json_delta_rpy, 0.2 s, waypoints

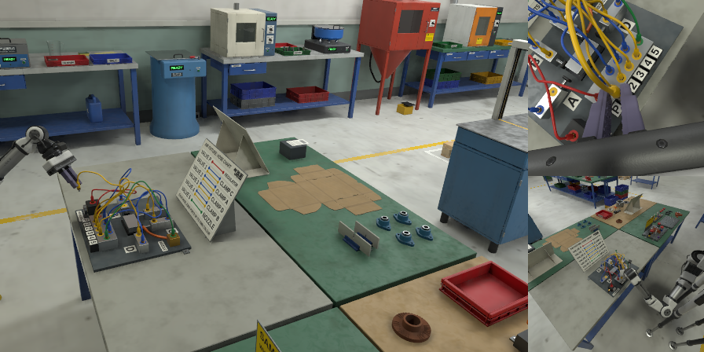R 617 285 217, 50 -41 -77, -63 -78 0, 12. Base. Camera 666 -1377 1003, 36 83 -43, 93 -37 5

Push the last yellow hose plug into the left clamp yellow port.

{"arm": {"position": {"x": 0.0, "y": 0.2, "z": 0.0}, "rotation": {"roll": 0.0, "pitch": 0.1, "yaw": 0.1}, "grip": 0.00}, "base": {"forward": 4.0, "left": 37.3, "turn_left": 0.0}}
